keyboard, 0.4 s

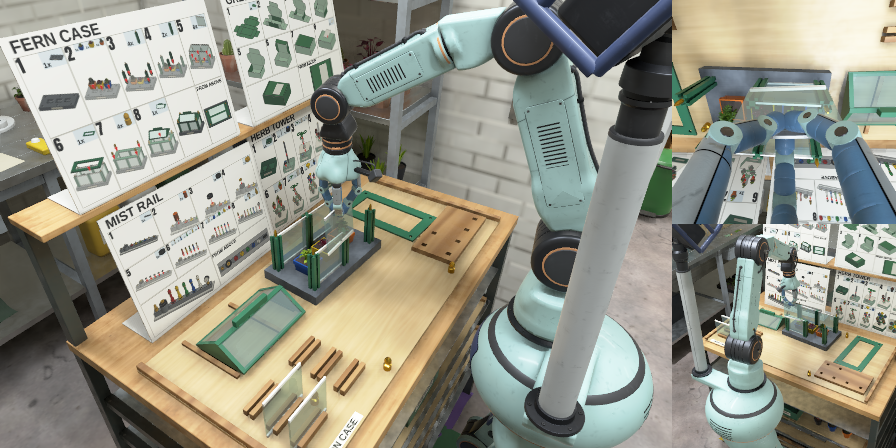R 10 571 882, 5 100 5, -91 6 -40, 1, tips 0 -6 146, 7 4 146, -10 6 147. Base. Camera 810, 0 57 82, 100 0 0

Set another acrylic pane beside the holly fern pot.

> d33 r23 w75 i1 x1 middle -1 -1 0
